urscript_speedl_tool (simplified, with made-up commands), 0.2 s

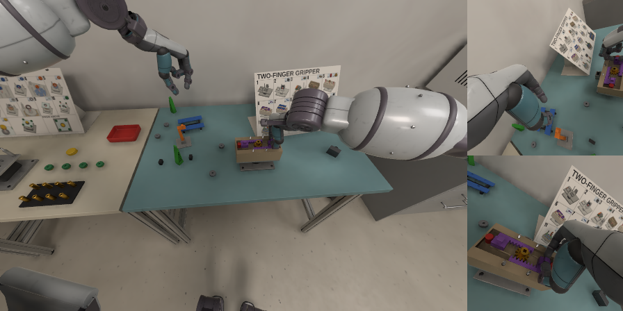R 157 450 440, -1 100 -1, 1 1 100, 4, tips 24 40 134, 27 73 137, 9 56 78. L -180 261 518, 0 100 0, -59 0 -80, 14, tips 21 -34 153, 23 -82 154, 8 -55 93. Base. Head 11 51. Camera 560, 0 77 63, 100 0 0

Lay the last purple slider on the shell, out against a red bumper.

right: speedl(in_tool([-0.003, 0.000, 0.006, 0.00, 0.00, 0.00]), a=5)
right: rq_move(255)
right: set_thumb([-0.004, -0.002, 0.006])
right: set_index([0.000, 0.000, 0.000])
right: set_middle([0.000, 0.000, 0.000])
left: speedl(in_tool([0.000, 0.000, 0.000, 0.00, 0.00, 0.00]), a=5)
left: rq_move(226)
left: set_thumb([0.000, 0.000, 0.000])
left: set_index([0.000, 0.000, 0.000])
left: set_middle([0.000, 0.000, 0.000])
set_base([0.000, 0.000, 0.00])
set_head([0.00, 0.00])
